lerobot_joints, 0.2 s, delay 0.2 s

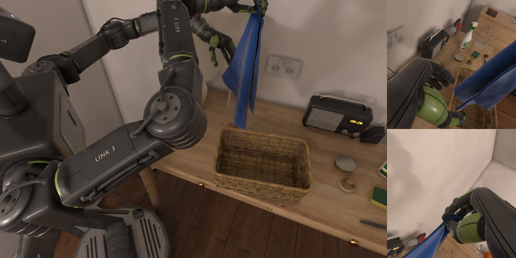R joints 114 5 -78 76 27 -86 71, 631 20 630, 74 -11 -67, 66 -9 75, 0, tips 16 50 120, 26 57 125, 3 57 126, -13 50 122, -28 53 109. L joints 91 43 -75 69 114 -56 36, 630 154 408, -14 -77 -62, -99 9 11, 55, tips 15 -11 125, 21 -80 125, 4 -81 125, -13 -81 122, -27 -83 111. Torso joints 452. Camera 263 -506 863, 23 64 -73, 93 -36 -3
{"right_j1.pos": 114.1, "right_j2.pos": 5.4, "right_j3.pos": -78.1, "right_j4.pos": 75.7, "right_j5.pos": 27.1, "right_j6.pos": -86.4, "right_j7.pos": 70.9, "right_grip.pos": 0, "right_thumb_x.pos": 15.5, "right_thumb_y.pos": 49.9, "right_thumb_z.pos": 120.0, "right_index_x.pos": 26.0, "right_index_y.pos": 56.8, "right_index_z.pos": 125.1, "right_middle_x.pos": 3.4, "right_middle_y.pos": 57.2, "right_middle_z.pos": 126.1, "right_ring_x.pos": -12.5, "right_ring_y.pos": 50.2, "right_ring_z.pos": 121.6, "right_little_x.pos": -27.5, "right_little_y.pos": 53.0, "right_little_z.pos": 109.3, "left_j1.pos": 91.1, "left_j2.pos": 43.4, "left_j3.pos": -75.3, "left_j4.pos": 69.2, "left_j5.pos": 113.7, "left_j6.pos": -55.9, "left_j7.pos": 35.8, "left_grip.pos": 57, "left_thumb_x.pos": 15.2, "left_thumb_y.pos": -11.2, "left_thumb_z.pos": 124.7, "left_index_x.pos": 20.8, "left_index_y.pos": -80.3, "left_index_z.pos": 125.3, "left_middle_x.pos": 4.5, "left_middle_y.pos": -81.2, "left_middle_z.pos": 125.2, "left_ring_x.pos": -12.8, "left_ring_y.pos": -81.4, "left_ring_z.pos": 121.7, "left_little_x.pos": -26.9, "left_little_y.pos": -83.1, "left_little_z.pos": 110.9, "t1.pos": 451.6}

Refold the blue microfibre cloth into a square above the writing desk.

{"right_j1.pos": 113.9, "right_j2.pos": 5.5, "right_j3.pos": -78.3, "right_j4.pos": 76.1, "right_j5.pos": 26.9, "right_j6.pos": -86.6, "right_j7.pos": 71.2, "right_grip.pos": 0, "right_thumb_x.pos": 20.7, "right_thumb_y.pos": 77.0, "right_thumb_z.pos": 102.9, "right_index_x.pos": 19.6, "right_index_y.pos": 36.4, "right_index_z.pos": 115.3, "right_middle_x.pos": 4.6, "right_middle_y.pos": 44.4, "right_middle_z.pos": 119.6, "right_ring_x.pos": -12.5, "right_ring_y.pos": 50.1, "right_ring_z.pos": 121.6, "right_little_x.pos": -27.6, "right_little_y.pos": 52.9, "right_little_z.pos": 109.3, "left_j1.pos": 89.0, "left_j2.pos": 41.9, "left_j3.pos": -78.6, "left_j4.pos": 72.9, "left_j5.pos": 111.6, "left_j6.pos": -49.4, "left_j7.pos": 38.9, "left_grip.pos": 45, "left_thumb_x.pos": 15.2, "left_thumb_y.pos": -17.3, "left_thumb_z.pos": 124.7, "left_index_x.pos": 20.8, "left_index_y.pos": -75.3, "left_index_z.pos": 125.3, "left_middle_x.pos": 3.5, "left_middle_y.pos": -75.1, "left_middle_z.pos": 125.2, "left_ring_x.pos": -12.8, "left_ring_y.pos": -76.4, "left_ring_z.pos": 121.7, "left_little_x.pos": -27.9, "left_little_y.pos": -78.1, "left_little_z.pos": 108.9, "t1.pos": 454.2}
